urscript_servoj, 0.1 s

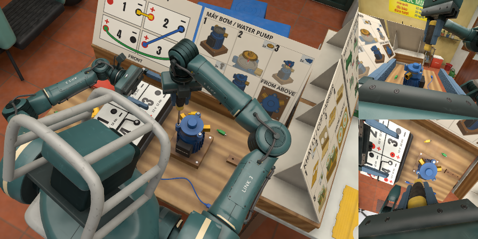R joints 100 10 -79 85 -81 103 -140, 439 19 310, 0 1 -100, 60 -80 -1, 29. L joints 38 50 -43 92 -32 63 -86, 466 128 244, 0 -100 0, -100 0 0, 110. Torso joints 355. Base. Camera -98 -231 1163, 48 22 -85, 47 -88 3
servoj([1.7445, 0.1712, -1.3812, 1.4792, -1.4141, 1.7932, -2.4391]) # right
rq_move(188) # right
servoj([0.6718, 0.8771, -0.7491, 1.6010, -0.5556, 1.0931, -1.5002]) # left
rq_move(0) # left
set_torso([0.355])
set_base([0.000, 0.000, 0.0000])

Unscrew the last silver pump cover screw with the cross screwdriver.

servoj([1.7497, 0.1661, -1.3846, 1.4794, -1.4159, 1.7952, -2.4000]) # right
rq_move(255) # right
